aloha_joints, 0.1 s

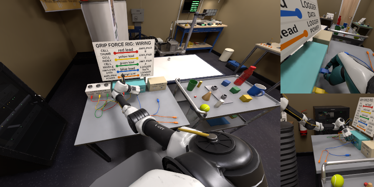R joints 46 -5 38 -52 -84 133, 621 -321 49, 41 -24 -88, -42 -91 6, 1, tips 11 37 123, 16 60 126, 6 45 63, -11 43 56, -22 42 51. Torso joints 396. Base. Camera 66 -43 650, 61 -35 -71, -50 -87 0
[0.803, -0.085, 0.662, -0.906, -1.470, 2.322, 0.01, 0.011, 0.037, 0.123, 0.016, 0.060, 0.126, 0.006, 0.045, 0.063, -0.011, 0.043, 0.056, -0.022, 0.042, 0.051, 0.396, 0.000, 0.000, 0.000]

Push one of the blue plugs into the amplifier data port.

[0.779, -0.088, 0.708, -0.911, -1.477, 2.306, 0.00, 0.014, 0.053, 0.117, 0.019, 0.041, 0.118, 0.006, 0.045, 0.064, -0.011, 0.042, 0.056, -0.022, 0.042, 0.050, 0.396, 0.000, 0.000, 0.000]
